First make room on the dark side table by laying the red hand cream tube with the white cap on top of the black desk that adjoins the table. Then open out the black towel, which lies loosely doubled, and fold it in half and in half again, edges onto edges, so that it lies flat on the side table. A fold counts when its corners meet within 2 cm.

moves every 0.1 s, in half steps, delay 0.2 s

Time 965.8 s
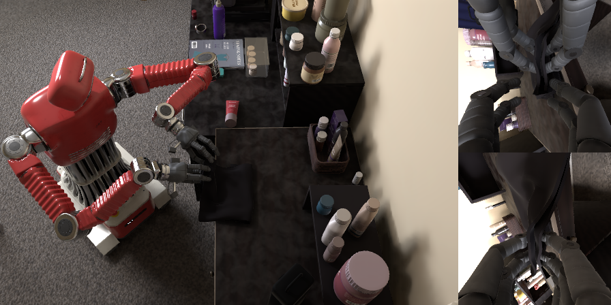C556 R475806432588543519453584527000t518492648i518508648m482509647r482493647e359821390 L480802447573540445468591524047t518532647i518469647m482469647r482531647e473787551

R495506503485494483500 L493514499t500502500i500497500m500497500r500503500
R495504503486494484500 L491514500
R495504503486496484500 L494512501i500499500m500499500r500501500
R494504501486496484500 L496508502t500501500
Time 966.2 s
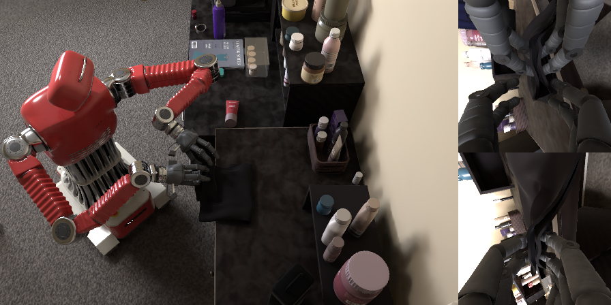C556 R474808433592534518463592516000t518492648i518508648m482509647r482493647e356825388 L479806446573540445468592524051t518533647i518466647m482466647r482534647e473789550

R495504503486496484500 L496504502
R494504501485496483500 L496504502
R492504502485496483500e479516497 L495504503
R495504503488496484500 L496504502
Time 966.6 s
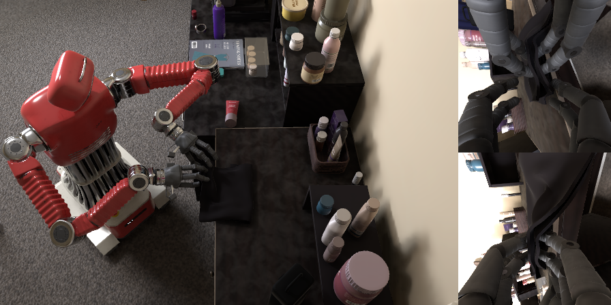C556 R473809433595525518474597505000t518492648i518508648m482509647r482493647e352829388 L478808446573540445468592524052t518534647i518466647m482466647r482534647e474790550

R497500504493496490500 L496500502
R498502501496498497500
hold
R498494501
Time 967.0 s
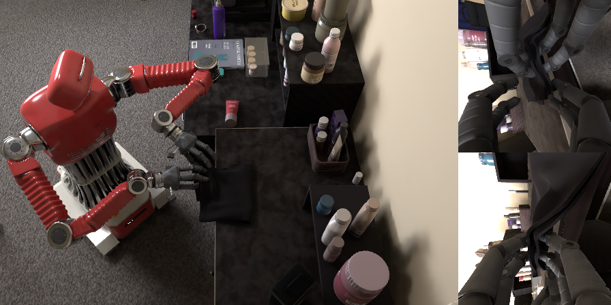C556 R472810433597517519483598497000t518492648i518508648m482509647r482493647e349833387 L478809446573540445468591524052t518534647i518466647m482466647r482534647e473790550

hold
hold
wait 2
L503498501
L504498500
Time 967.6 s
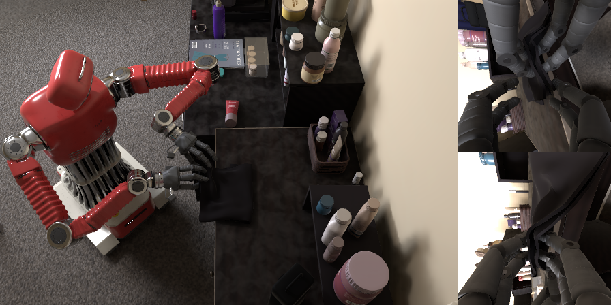C556 R472810433597517519483598497000t518492648i518508648m482509647r482493647e349832387 L477809446573540445468592524052t518534647i518466647m482466647r482534647e474790550

L504498500
L504498503t500498500i500502500m500502500r500498500
L500496504i500503500m500503500r500497500
L496492506t500492499i500511498m500511498r500489498
